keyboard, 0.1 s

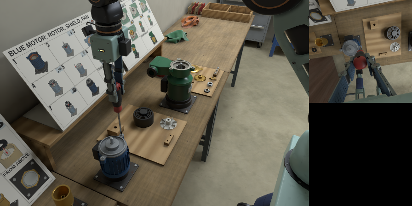R -114 407 584, -1 100 1, 34 0 94, 31. Camera 719, 0 61 79, 100 1 0

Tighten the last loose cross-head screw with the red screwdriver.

> r1 q11 x30
